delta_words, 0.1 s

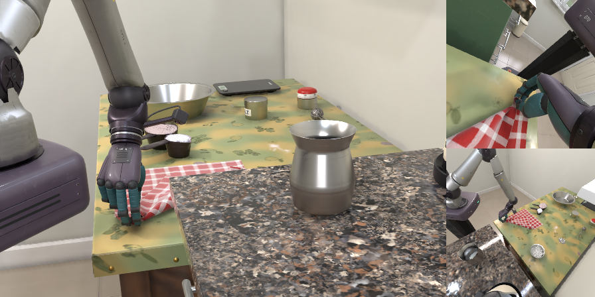R -187 463 992, 0 100 0, -8 0 -100, 0, tips 15 42 122, 23 56 124, 6 56 124, -10 42 56, -22 41 51. Camera 483, -1 32 95, 100 5 0

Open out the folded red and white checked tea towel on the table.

R open 28t500481502i501514501m501514501r500498507l501498507
